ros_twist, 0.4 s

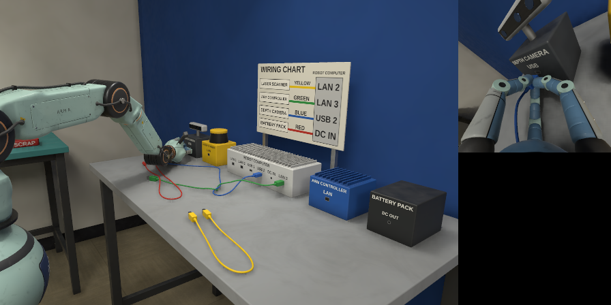R 693 518 42, 78 62 -11, 16 -37 -91, 4, tips 0 -11 147, 4 3 142, -12 8 147. Base. Camera 21 -776 381, 56 79 -24, 82 -57 0

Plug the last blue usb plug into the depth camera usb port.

twist: {linear: {x: -0.002, y: -0.002, z: 0.003}, angular: {x: 0.00, y: 0.00, z: 0.00}}
gripper: {position: 0.000}
thumb: {thumb_x: 0.000, thumb_y: 0.000, thumb_z: 0.000}
index: {index_x: -0.003, index_y: -0.004, index_z: -0.001}
middle: {middle_x: 0.000, middle_y: 0.000, middle_z: 0.000}
cmd_vel: {linear: {x: 0.000, y: 0.000}, angular: {z: 0.000}}
